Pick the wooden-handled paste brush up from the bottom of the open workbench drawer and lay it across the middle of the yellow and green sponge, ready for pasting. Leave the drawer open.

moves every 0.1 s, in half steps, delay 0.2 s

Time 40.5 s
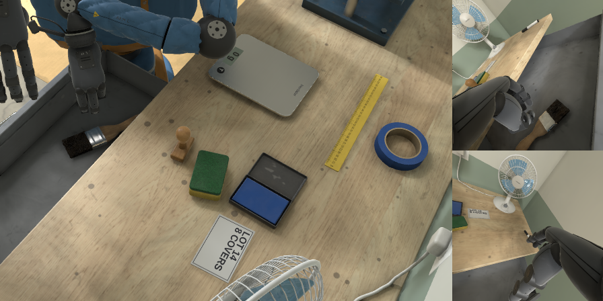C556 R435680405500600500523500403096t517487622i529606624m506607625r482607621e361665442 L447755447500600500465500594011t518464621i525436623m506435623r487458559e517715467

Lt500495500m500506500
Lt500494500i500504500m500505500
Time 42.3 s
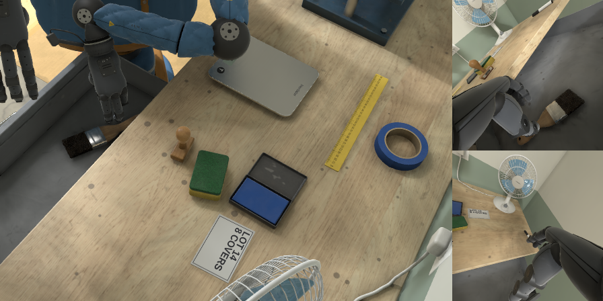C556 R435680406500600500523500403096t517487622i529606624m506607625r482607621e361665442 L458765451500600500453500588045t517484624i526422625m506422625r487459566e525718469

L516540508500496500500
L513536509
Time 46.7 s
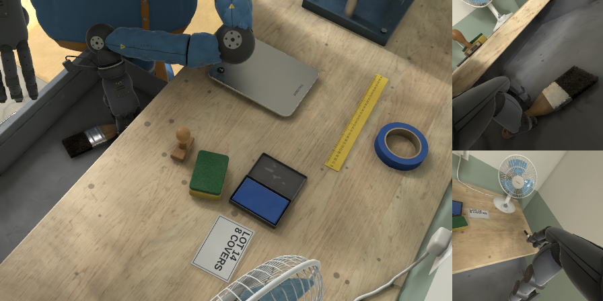C556 R435680406500600500523500403096t517487622i529606624m506607625r482607621e361665442 L464786454500600500448500585019t517474623i525437625m506439625r487459566e528727475

Lt501486497r500500497
Lr500500497
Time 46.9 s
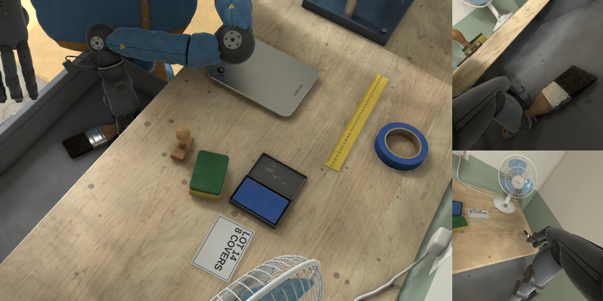C556 R435680406500600500523500403096t517487622i529606624m506607625r482607621e361665442 L464786454500600500448500585018t517473623i525437624m506439625r487459564e528727475

Lr500500497
hold
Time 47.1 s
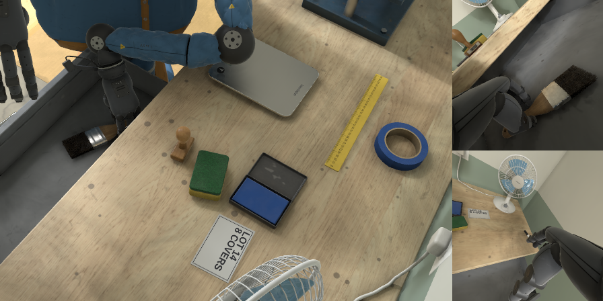C556 R435680406500600500523500403096t517487622i529606624m506607625r482607621e361665442 L464786454500600500448500585017t517472623i525437625m506439625r487459562e528727475

Lr500499497
hold
L501494503
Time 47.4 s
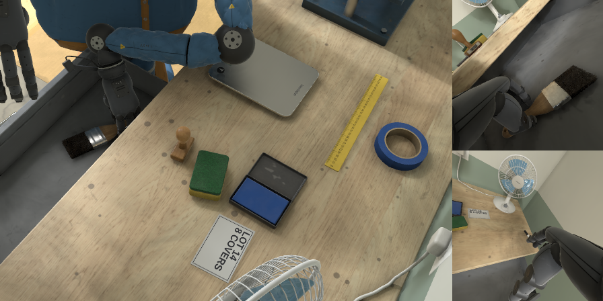C556 R435680406500600500523500403096t517487622i529606624m506607625r482607621e361665442 L464786454500600500448500585017t517472623i525437625m506439625r487459560e528727475

L502490501r500499498
L502488501
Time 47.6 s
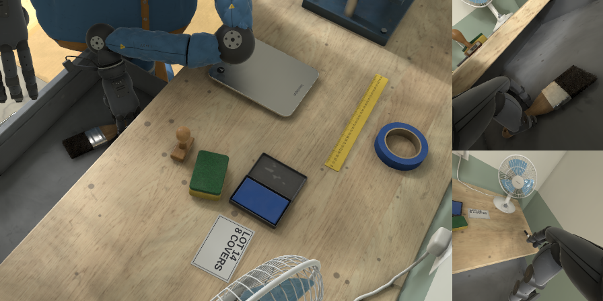C556 R435680406500600500523500403096t517487622i529606624m506607625r482607621e361665442 L464786454500600500448500585017t517472623i525437625m506439625r487458558e528727475

L503488504
L503486504
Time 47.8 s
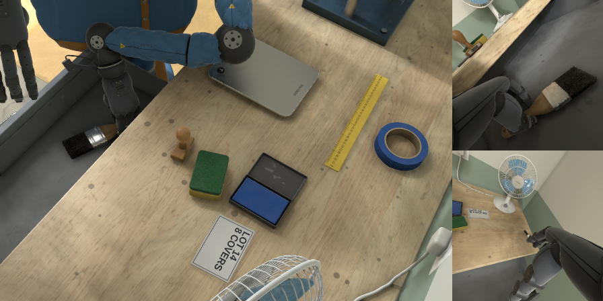C556 R435680406500600500523500403096t517487622i529606624m506607625r482607621e361665442 L464785454500600500448500585017t517472623i525437625m506439625r487458557e528727474

L501488503
L501490503
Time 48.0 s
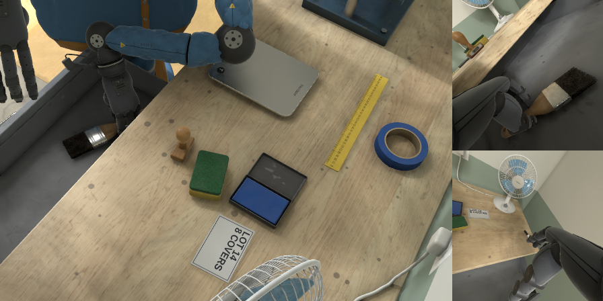C556 R435680406500600500523500403096t517487622i529606624m506607625r482607621e361665442 L464784454500600500448500585017t517472623i525437625m506439625r486457556e529726474

hold
hold
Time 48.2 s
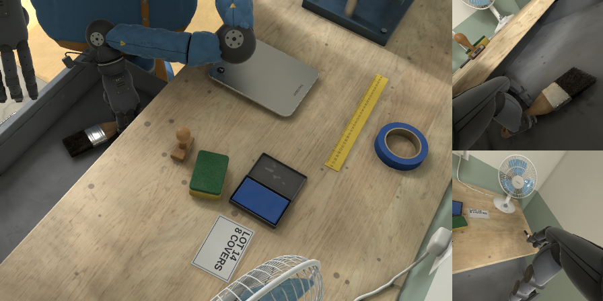C556 R435680406500600500523500403096t517487622i529606624m506607625r482607621e361665442 L464782454500600500448500585017t517472623i525437625m506439625r486457556e529726474

hold
hold
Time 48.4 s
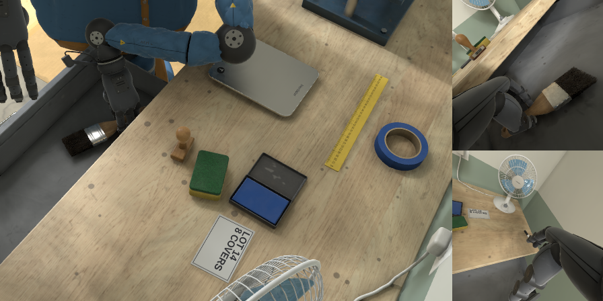C556 R435680406500600500523500403096t517487622i529606624m506607625r482607621e361665442 L464782454500600500448500585017t517472623i525437625m506439625r486457556e529726474

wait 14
L501496503
L501494503
L501492503
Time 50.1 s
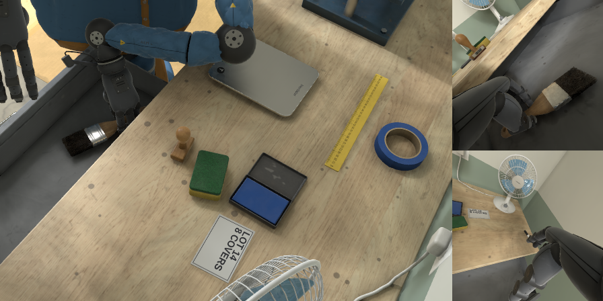C556 R435680406500600500523500403096t517487622i529606624m506607625r482607621e361665442 L464782454500600500448500585017t517472623i525437625m506439625r486457556e529726474

L499490502
L500486500t502487497i500506498
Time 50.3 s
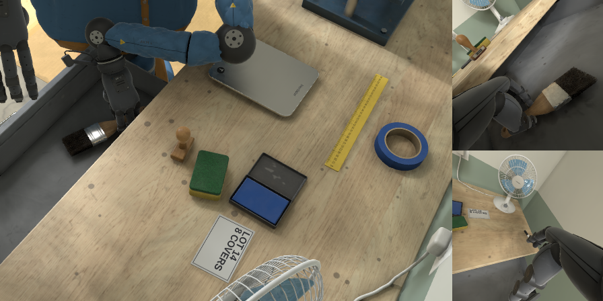C556 R435680406500600500523500403096t517487622i529606624m506607625r482607621e361665442 L464781454500600500448500585017t517472623i525437625m506439625r486457556e529726474

L500482500
L499478502
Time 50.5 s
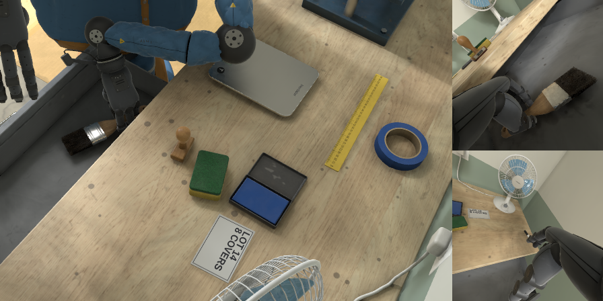C556 R435680406500600500523500403096t517487622i529606624m506607625r482607621e361665442 L463780454500600500448500585017t517472623i525437625m506439625r486457556e529725474

L497476501499502502500
L498472499
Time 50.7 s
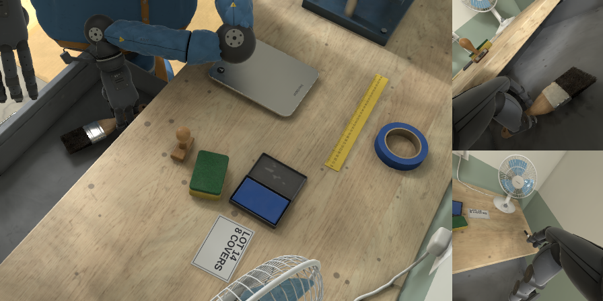C556 R435680406500600500523500403096t517487622i529606624m506607625r482607621e361665442 L463778454500600500448500585017t517472624i525437625m506439625r486457556e528725473

L500470500e495480488
L499466502e492468480
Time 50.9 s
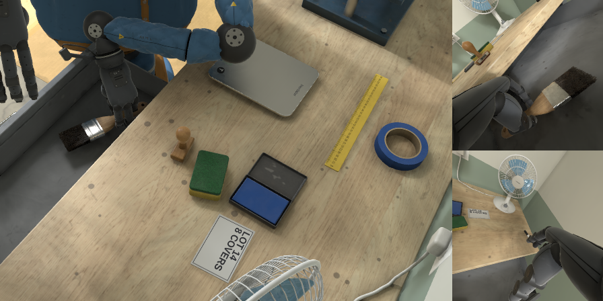C556 R435680406500600500523500403096t517487622i529606624m506607625r482607621e361665442 L463776453500600500449500586017t517472624i525437625m506439625r486457556e528724473

L498464499e492456476
L498462499502502501500e492450476
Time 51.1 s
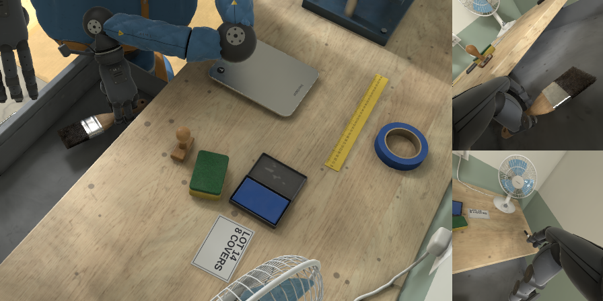C556 R435680406500600500523500403096t517487622i529606624m506607625r482607621e361665442 L463772453500600500449500586017t517472624i525437625m506439625r486457556e528722472

L498458499e493448478
L500454500500502500500e493446478
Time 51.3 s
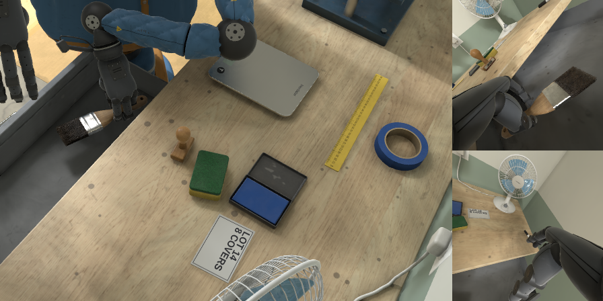C556 R435680405500600500523500403096t517487622i529606624m506607625r482607621e361665442 L462768453500600500449500586017t517472624i525437625m506439625r486457556e528718469

L502452501e492444480
L502450501500502500500e494454486
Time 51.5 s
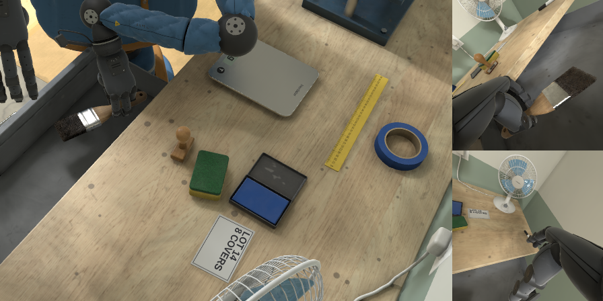C556 R435680406500600500523500403096t517487622i529606624m506607625r482607621e361665442 L462764452499600500449500586017t517472624i525437625m506439625r486457556e528712467

L500446500500502500500e496466491
L500444500500502500500e497468492
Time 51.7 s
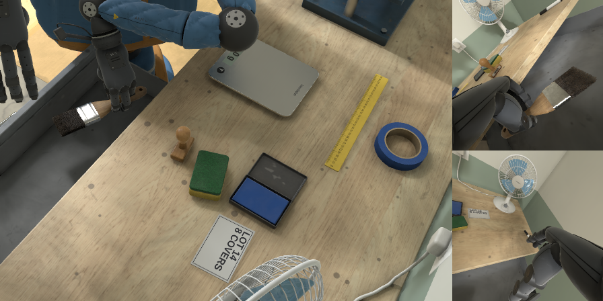C556 R435680406500600500523500403096t517487622i529606624m506607625r482607621e361665442 L462758452499600500450500587017t517472624i525437625m506439625r486457556e527706465

L500444500500502500500e498458490
L503444499500504500500e501444489
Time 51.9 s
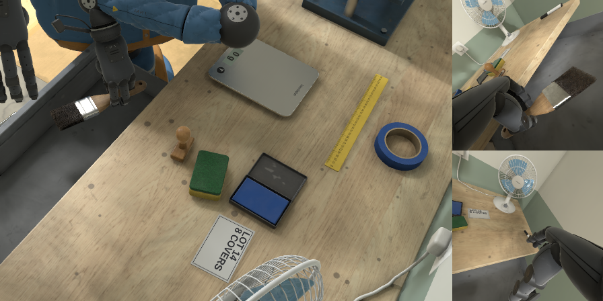C556 R435680406500600500523500403096t517487622i529606624m506607625r482607621e361665442 L462752452500600500451500587017t517472624i525437625m506439625r486457556e527702464

L504442497500506500500e503432490
L509440491500506500500e507420495
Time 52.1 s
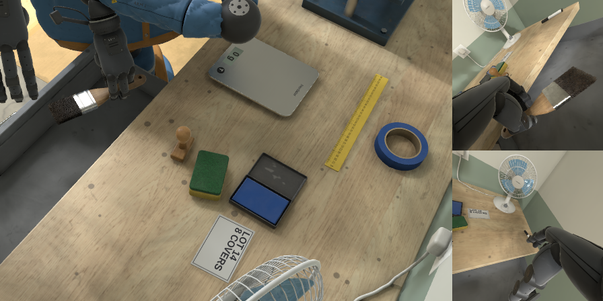C556 R435680406500600500523500403096t517487622i529606624m506607625r482607621e361665442 L462747452499600500452500588017t517472624i525437625m506439625r486457556e527698463

L516438486500508500500e520408501
L525440481500512500500e531404509
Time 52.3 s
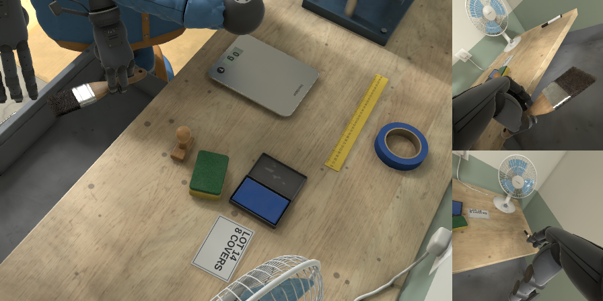C556 R435680406500600500523500403096t517487622i529606624m506607625r482607621e361665442 L462740451500600500454500589017t517472624i525437625m506439625r486457556e528691462

L530444477500514500500e539414516
L534450473500514500500e546438519
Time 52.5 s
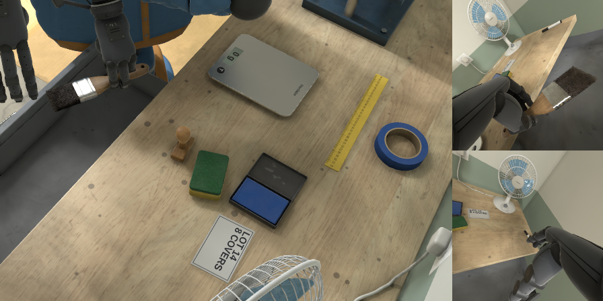C556 R435680406500600500523500403096t517487622i529606624m506607625r482607621e361665442 L464734449500600500457500590017t517472624i525437625m506439625r486457556e530681462

L536456469500514500500
L538466470500514500500
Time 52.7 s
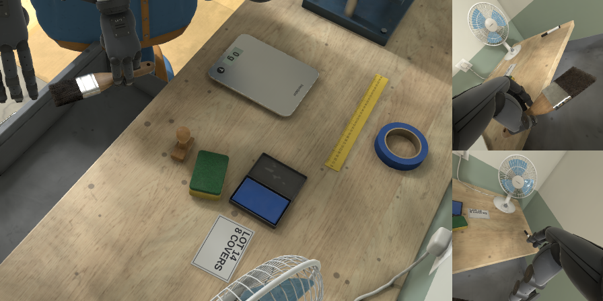C556 R435680406500600500523500403096t517487622i529606624m506607625r482607621e361665442 L468728446500600500462500592017t517472624i525437625m506439625r486457556e535671464

L541476469499514502500
L544478466499516502500
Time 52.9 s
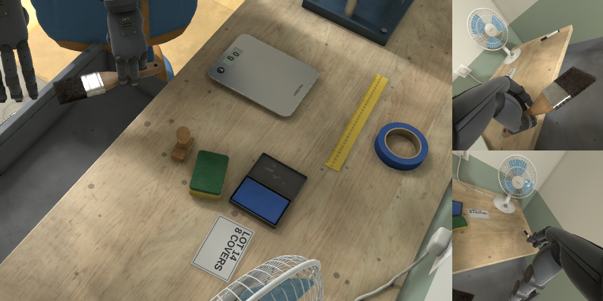C556 R435680406500600500523500403096t517487622i529606624m506607625r482607621e361665442 L471723442500600500467500594017t517472624i525437625m506439625r486457556e540666466

L550478463500516500500
L551480461500516500500t500487497
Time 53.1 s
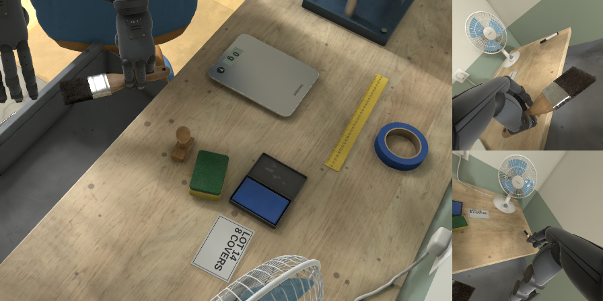C556 R435680406500600500523500403096t517487622i529606624m506607625r482607621e361665442 L476721438500600500472500596017t517472624i525437625m506439625r486457556e547665468

L554484460499514502500
L556488461499514502500
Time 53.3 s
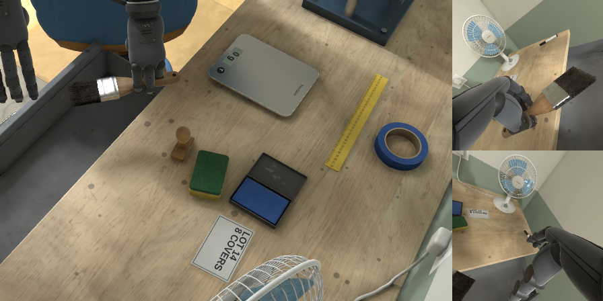C556 R435680406500600500523500403096t517487622i529606624m506607625r482607621e361665442 L481719433500600500478500598017t517472624i525437625m506439625r486457556e553665471

L556488461498516499500
L553492462498516499500
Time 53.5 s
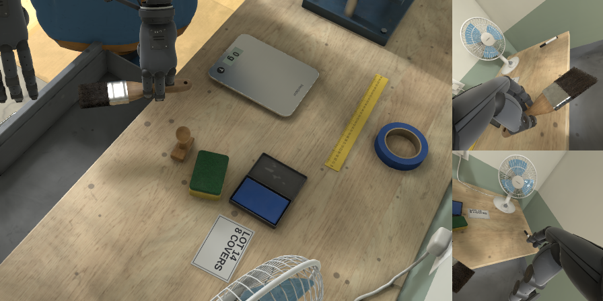C556 R435680406500600500523500403096t517487622i529606624m506607625r482607621e361665442 L487717429499600500484500599017t516472624i525437624m506439625r486457556e559666474

L550496463499514502500
L550498465499514502500
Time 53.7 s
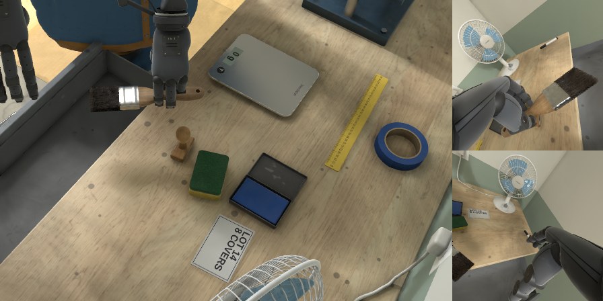C556 R435680406500600500523500403096t517487622i529606624m506607625r482607621e361665442 L493716424500600500490500600017t516472624i525437624m506439625r486457556e565667478

L548498464500514500500
L548500464499512502500
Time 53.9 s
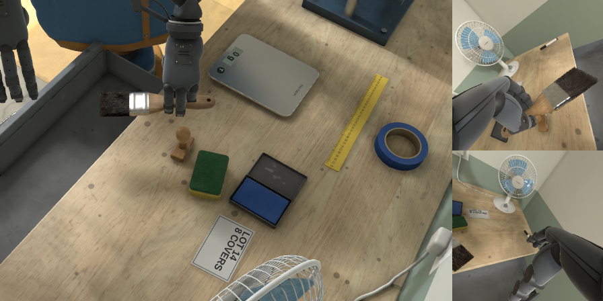C556 R435680406500600500523500403096t517487622i529606624m506607625r482607621e361665442 L498716419499600500496500600017t516472624i525437624m506439625r486457556e569668480

L548500464499512502500
L547502466499512502500
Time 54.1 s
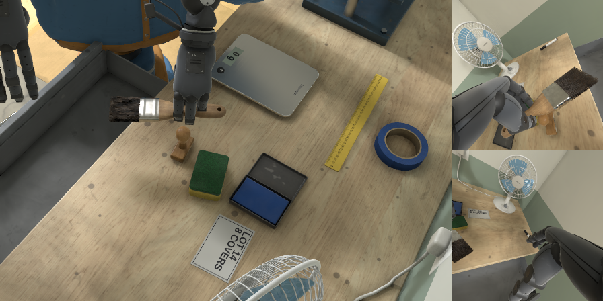C556 R435680406500600500523500403096t517487622i529606624m506607625r482607621e361665442 L503716415500600500501500600017t516472624i525437624m506439625r486457556e572670482

L546500467499512502500
L543502468499512502500
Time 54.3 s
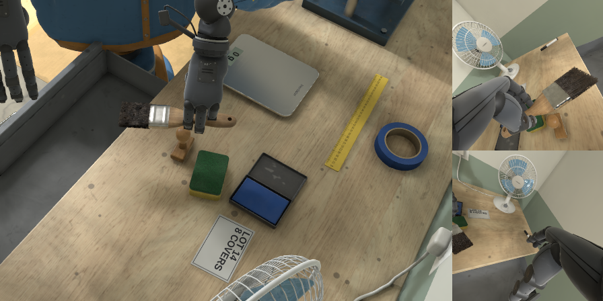C556 R435680406500600500523500403096t517487622i529606624m506607625r482607621e361665442 L508716410499600500506500600017t516472624i525437624m506439625r486457556e574671484

L540502471498512504500
L535504475498510504500
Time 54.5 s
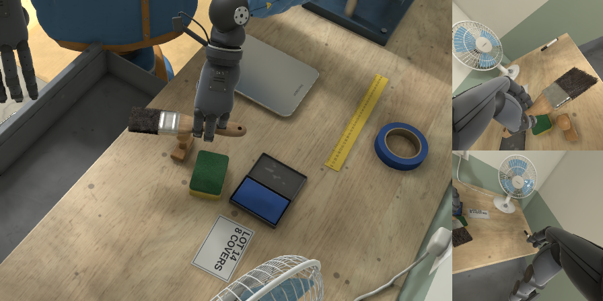C556 R435680406500600500523500403096t517487622i529606624m506607625r482607621e361665442 L513717406498600500510500599017t516472624i525437624m506439625r486457556e575673485

L531504480499508502500
L525504481
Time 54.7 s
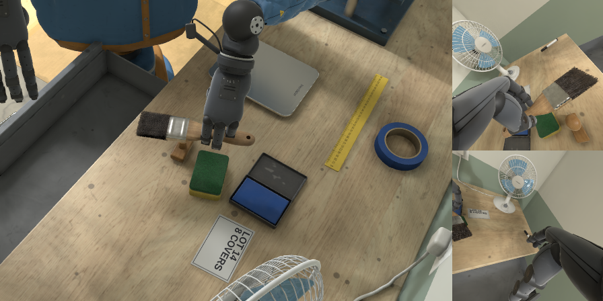C556 R435680406500600500523500403096t517487622i529606624m506607625r482607621e361665442 L517717403497600500515500599017t516472624i525437624m506439625r486457556e576674486

L522504484499504502500
L517508489499504502500
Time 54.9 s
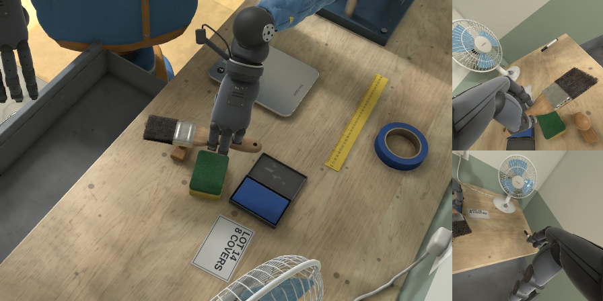C556 R435680406500600500523500403096t517487622i529606624m506607625r482607621e361665442 L520718400497600500517500598017t516472624i525437624m506439625r486457556e577676487

L515512492500504500500
L512516495e486506484
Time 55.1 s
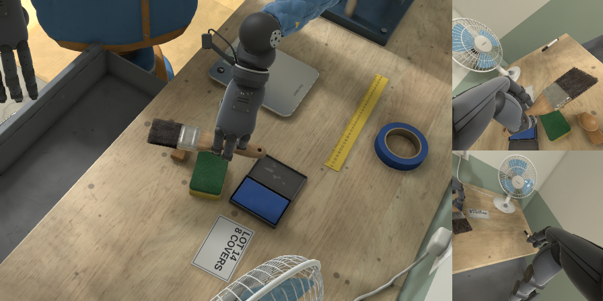C556 R435680406500600500523500403096t517487622i529606624m506607625r482607621e361665442 L522719398496600500519501598017t516472624i525437624m506439625r486457556e577676486

L509520496499502502500e489508487
L508520497499502502500t502487496
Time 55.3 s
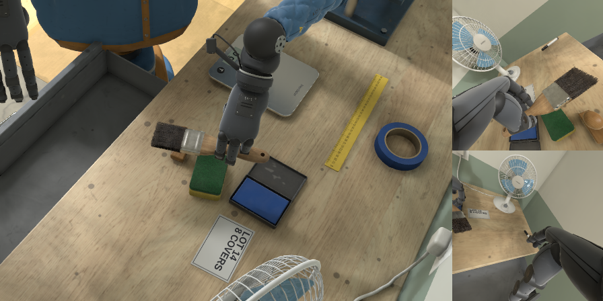C556 R435680406500600500523500403096t517487622i529606624m506607625r482607621e361665442 L523720397496600500520500598017t516472624i525437624m506439625r486457556e577677486

L509518500
L507514499500502500500
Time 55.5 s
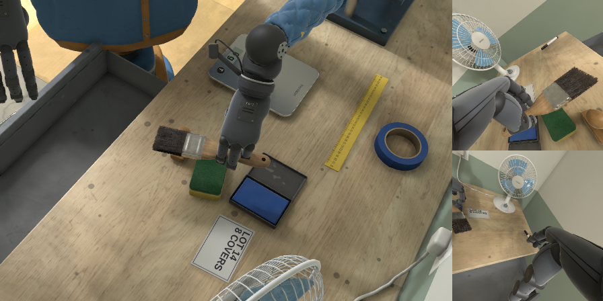C556 R435680405500600500523500403096t517487622i529606624m506607625r482607621e361665442 L524723396496600500521501598017t516472624i525437624m506439625r486457556e577678486

L504512500
L502508501
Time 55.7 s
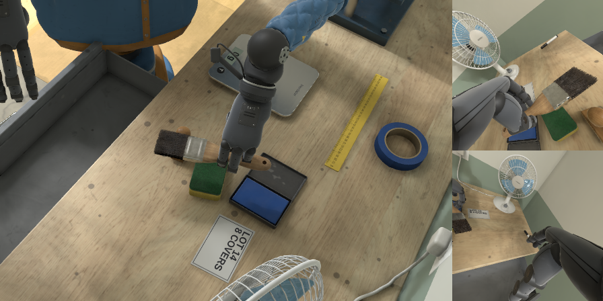C556 R435680406500600500523500403096t517487622i529606624m506607625r482607621e361665442 L525725396496600500522500598017t517472623i525437624m506439625r486457556e577679486

hold
L503500504
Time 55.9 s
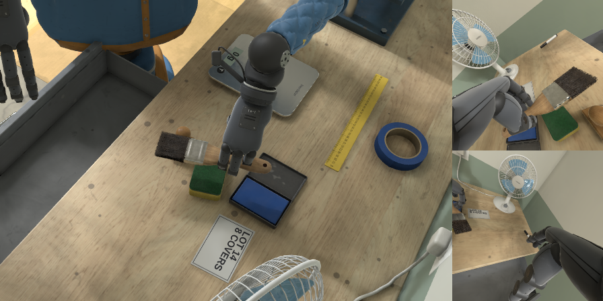C556 R435680405500600500523500403096t517487622i529606624m506607625r482607621e361665442 L525726395496600501522500598017t517472623i525437624m506439625r486457556e577680486

hold
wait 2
L500502504
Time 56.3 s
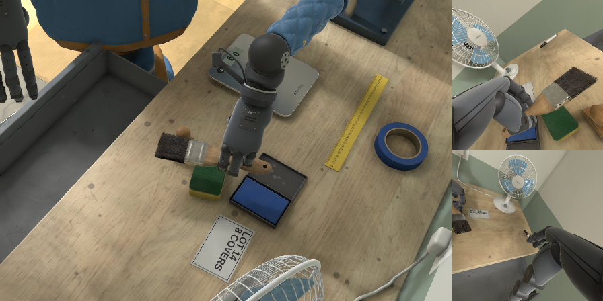C556 R435680406500600500523500403096t517487622i529606624m506607625r482607621e361665442 L525726395496600501522500598017t517472623i525437624m506439625r486457556e577680486

L500506504
L502516505
L502522505
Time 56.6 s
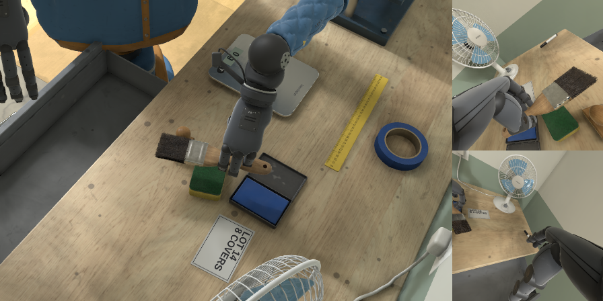C556 R435680406500600500523500403096t517487622i529606624m506607625r482607621e361665442 L525727395496600501522500598017t517472623i525437624m506439625r486457556e577680486

L502526505
L502528505
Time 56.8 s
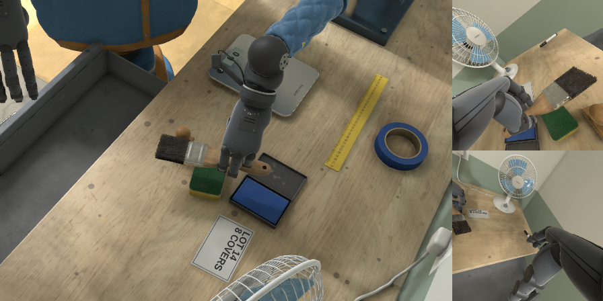C556 R435680406500600500523500403096t517487622i529606624m506607625r482607621e361665442 L525728395496600501522500598017t517472623i525437624m506439625r486457556e577681486

L502526505
L501524507
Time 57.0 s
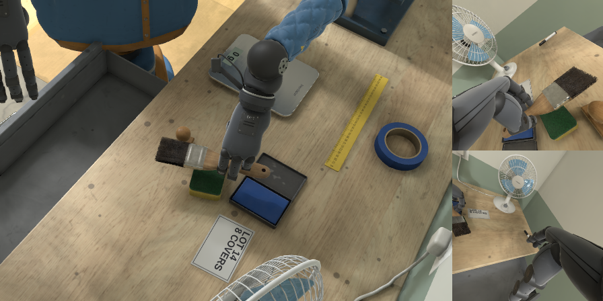C556 R435680406500600500523500403096t517487622i529606624m506607625r482607621e361665442 L525731396496600501522500598017t517472623i525437624m506439625r486457556e577683486

L501518507
L502510505
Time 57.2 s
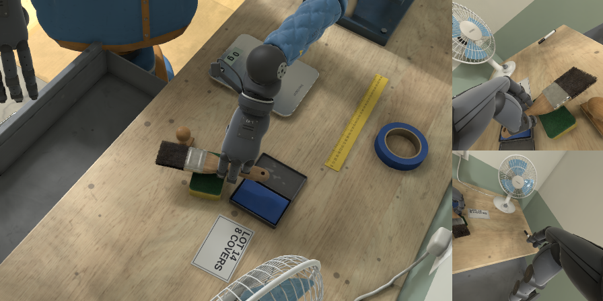C556 R435680406500600500523500403096t517487622i529606624m506607625r482607621e361665442 L525734396496600501522500598017t517472623i525437624m506439625r486457556e577684486

hold
hold
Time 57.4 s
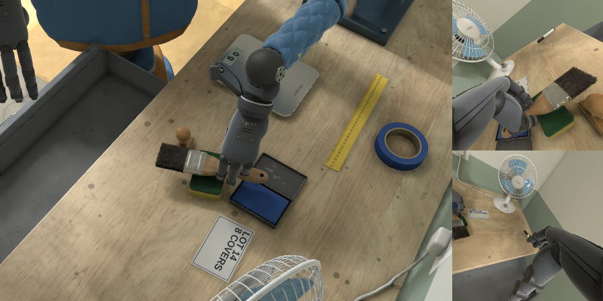C556 R435680406500600500523500403096t517487622i529606624m506607625r482607621e361665442 L525737396496600501522500598017t517472623i525437624m506439625r486457556e577685486

hold
L501500503
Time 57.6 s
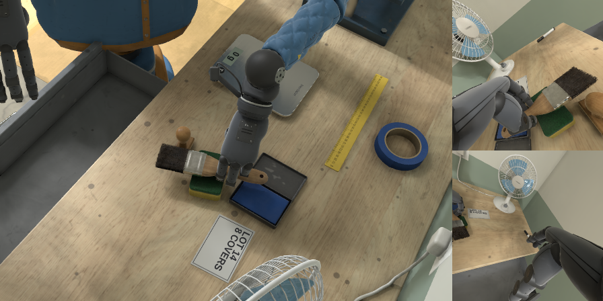C556 R435680406500600500523500403096t517487622i529606624m506607625r482607621e361665442 L525737396496600501522500598017t517472623i525437624m506439625r486457556e577685487

L501502503
L500504504
L502504505
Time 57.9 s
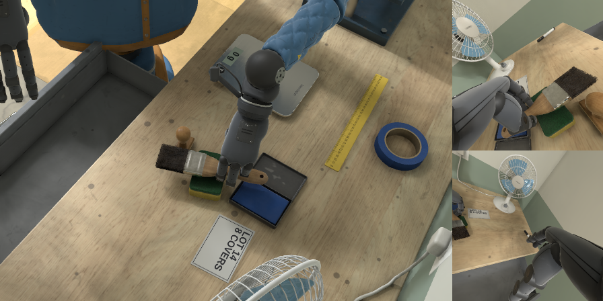C556 R435680406500600500523500403096t517487622i529606624m506607625r482607621e361665442 L525737396496600501522500598017t517472623i525437624m506439625r486457556e577686486

L503502504
L503502504
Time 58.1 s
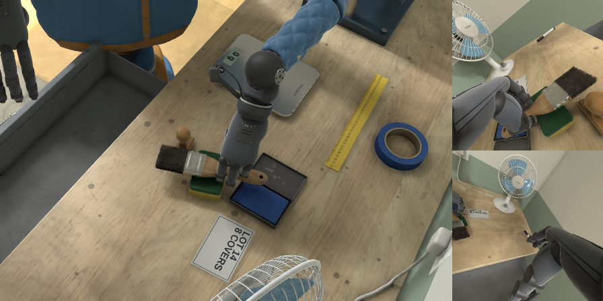C556 R435680406500600500523500403096t517487622i529606624m506607625r482607621e361665442 L525738396496600501522500598017t517472623i525437624m506439625r486457556e577686486

L501502503
L501504503
